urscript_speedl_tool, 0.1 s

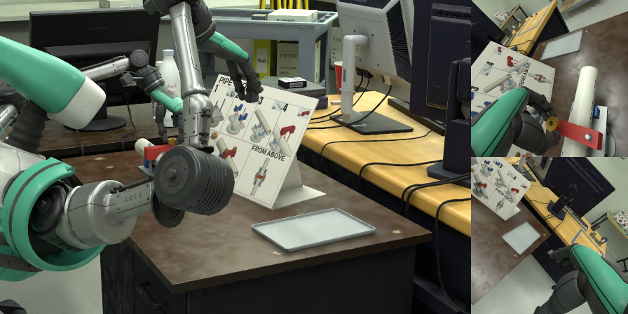R -27 315 1404, 0 100 0, 77 0 64, 96, tips 15 -12 123, 21 106 124, 4 106 125, -13 107 122, -28 104 102. L -163 554 1988, -1 100 0, -94 -1 35, 22, tips 15 -28 124, 24 -64 125, 6 -65 125, -10 -40 66, -22 -39 60. Base. Camera 700, 0 29 96, 100 0 0

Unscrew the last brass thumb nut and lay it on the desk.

speedl(in_tool([0.000, 0.000, 0.000, 0.00, 0.00, 0.00]), a=5) # right
rq_move(0) # right
set_thumb([0.000, 0.000, 0.000]) # right
set_index([0.000, 0.000, 0.000]) # right
set_middle([0.000, 0.000, 0.000]) # right
set_ring([0.000, 0.000, 0.000]) # right
set_little([0.000, 0.000, 0.000]) # right
speedl(in_tool([0.000, 0.000, 0.000, -0.04, 0.00, -1.89]), a=5) # left
rq_move(247) # left
set_thumb([0.010, -0.043, -0.023]) # left
set_index([-0.001, 0.023, -0.003]) # left
set_middle([0.000, 0.025, -0.014]) # left
set_ring([0.000, 0.000, 0.000]) # left
set_little([0.000, 0.000, 0.000]) # left
set_base([0.000, 0.000, 0.00])
